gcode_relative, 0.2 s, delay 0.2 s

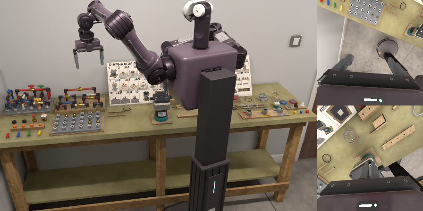R 459 -26 184, 0 -1 -100, -71 -71 0, 7. L 314 466 497, 0 0 -100, 0 -100 0, 110. Base. Camera -1135 756 1064, 80 -36 -49, -41 -91 0

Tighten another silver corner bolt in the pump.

T1 G91 G1 X0.0 Y-0.2 Z-0.1 A0.3 B-0.2 C-26.0 S0.0
